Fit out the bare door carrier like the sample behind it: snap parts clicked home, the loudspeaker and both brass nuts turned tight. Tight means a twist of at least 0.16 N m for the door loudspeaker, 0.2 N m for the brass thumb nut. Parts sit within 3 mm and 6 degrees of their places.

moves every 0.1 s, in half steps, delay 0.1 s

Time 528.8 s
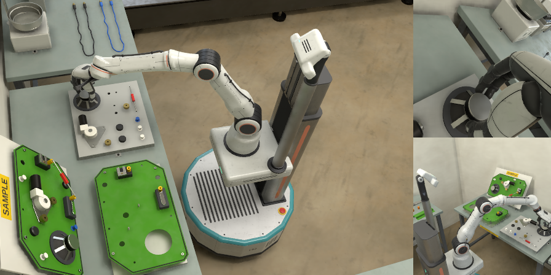C554 R397889583500600500429500570055t522528677i534603678m508604678r486557594l469556585e526806558

Rt500504500i500495500m500495500
Rt500499500i499500500m501500500
Rt501514497i499494498m500495498r500500498l501500498
R502500498t502529493i498486497m500488496r500500496l501500496
Rt503540488i498480495m499482494r500500496
Rr500500496l501501496
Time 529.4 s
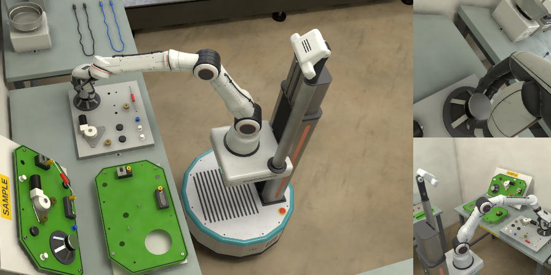C554 R397889583500600500429500570046t522532676i533600678m509600677r486557592l470556583e526806558

Ri498479495m499481494r500500496l501501496
R502494500r500501496
R502482500r500501496l500501497
R502462498500498500500t503539488r500501496l500501497
R505436493500488502500
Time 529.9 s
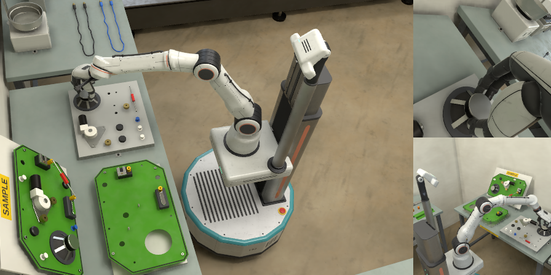C554 R397889583500600500429500570045t521532676i534599678m508599678r486558585l470557577e526806558

R514418480500478502500r500501496l500501497
R527424458500470500500
R537444435500466500500
R543466424500464500500t504539488r499502499l500501499
R546480421500464500500
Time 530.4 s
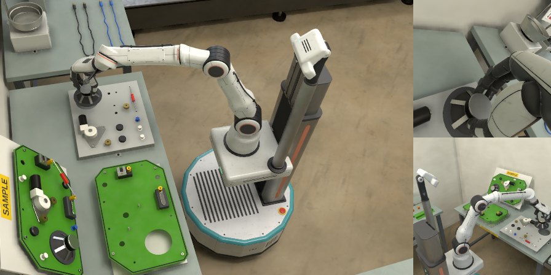C554 R402872574499600501415499553045t521532676i534598678m508599678r486559580l469559573e536799556

R546490422498464500500
R543496424498464500500
R541498428498464500500
R540496430498464500500
R542496432498464498500
